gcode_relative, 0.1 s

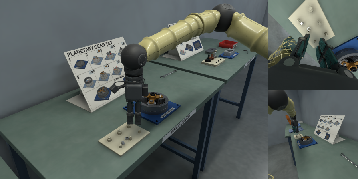R 678 107 94, -1 -1 -100, 55 -83 0, 32. Base. Camera 292 634 530, 53 -72 -44, -81 -59 0

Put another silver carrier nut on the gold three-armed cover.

G91 G1 X-2.1 Y7.9 Z-10.6 A0.0 B0.1 C-0.7 S32.3
